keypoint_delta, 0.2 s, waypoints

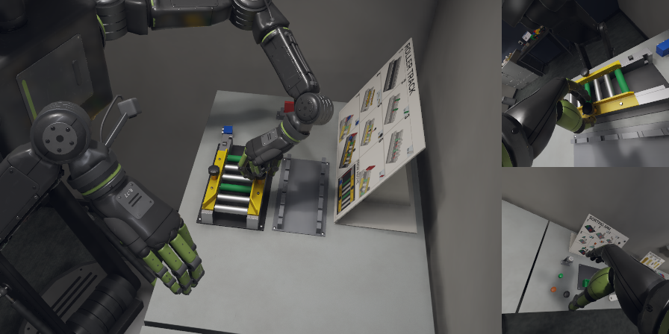R -119 619 459, 0 100 0, 88 0 -47, 96, tips 15 -12 123, 21 106 124, 4 106 125, -13 107 122, -28 104 102. L 33 909 920, -1 100 1, 99 1 10, 34, tips 16 -21 125, 24 -70 126, 6 -70 125, -10 -43 57, -22 -42 52. Base. Camera 991, 1 70 72, 100 -1 0

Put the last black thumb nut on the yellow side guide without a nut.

R500500500500500500500499500 L499500502497500526506501473t499500500i499498500m500497500r500502505l501501503 B500500500
